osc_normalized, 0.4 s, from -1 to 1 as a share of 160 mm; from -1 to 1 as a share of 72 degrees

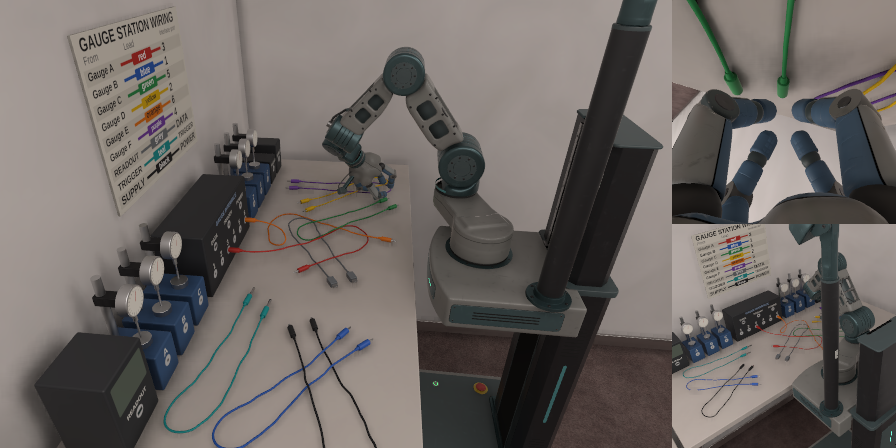R 305 -348 916, -48 -47 -74, 12 -87 47, 28, tips 0 -23 157, 24 0 157, 0 24 157, -24 0 157. Base. Camera 287 956 1566, 11 -85 -52, -99 -13 0

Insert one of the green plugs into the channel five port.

[-0.016, -0.006, -0.033, 0.000, 0.000, -0.011, 0.65, 0.000, 0.000, 0.000, 0.000, 0.000, 0.000, 0.000, 0.000, 0.000, 0.000, 0.000, 0.000, 0.000, 0.000, 0.000]
